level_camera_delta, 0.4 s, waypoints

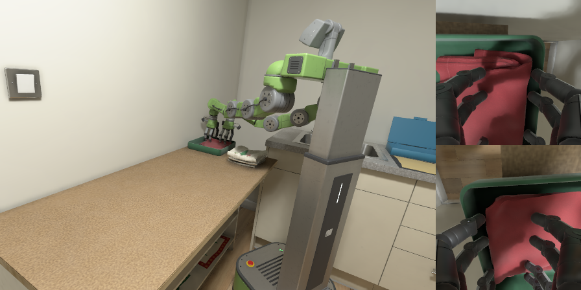R 95 418 1570, -10 99 4, -47 -1 -88, 61, tips 18 -39 147, 18 39 146, -18 39 146, -18 -37 146. L -8 420 1624, -1 98 21, 46 -18 87, 61, tips 18 38 147, 18 -39 147, -18 -39 147, -18 38 146. Base. Camera 466, 3 28 96, 100 -10 0

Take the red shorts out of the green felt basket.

R499497500500501500499t500500500i500500500m500500500r500499500 L500497500499500501499t500501500i500501500m500501500r500501500 B500500500
